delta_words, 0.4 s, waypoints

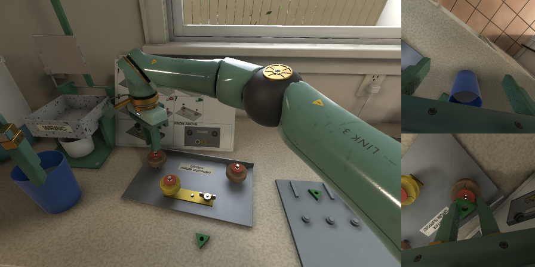R -136 335 413, 0 100 0, -73 0 69, 27. L -293 208 162, 0 100 0, -95 0 -31, 110. Base. Head -18 36. Camera 1333, 0 59 81, 100 0 0

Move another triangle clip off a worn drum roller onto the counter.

R right 29 near 143 close 27 L right 0
